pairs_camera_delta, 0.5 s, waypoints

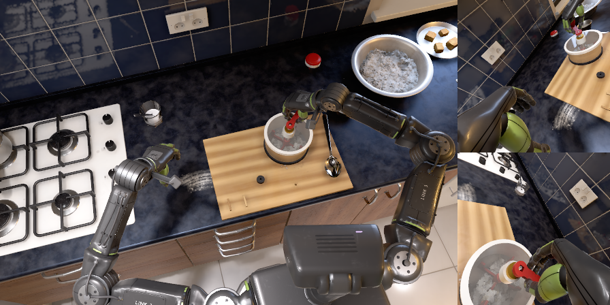R 220 -116 1287, 6 42 91, -83 -48 28, 13, tips 15 32 124, 24 60 125, 6 60 125, -11 43 56, -22 42 51. L -173 51 1129, 9 43 90, -28 88 -40, 73, tips 15 -2 125, 21 -90 125, 4 -91 125, -13 -91 121, -28 -90 109. Base. Camera 1263, -4 -45 -89

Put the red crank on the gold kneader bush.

R: position x=-1 y=+2 z=+0 grip=-13 thumb thumb_x=+1 thumb_y=+15 thumb_z=-5 index index_x=-1 index_y=-7 index_z=-2 middle middle_x=+0 middle_y=-8 middle_z=-3 ring ring_x=+0 ring_y=+0 ring_z=+0 little little_x=+1 little_y=+0 little_z=+0 | L: position x=+0 y=+0 z=+0 grip=-1 thumb thumb_x=+0 thumb_y=+0 thumb_z=-1 index index_x=+0 index_y=+0 index_z=+0 middle middle_x=+0 middle_y=+0 middle_z=+0 ring ring_x=+0 ring_y=+0 ring_z=+0 little little_x=+0 little_y=+0 little_z=+0 | base forward=+0 left=+0 turn_left=+0.0
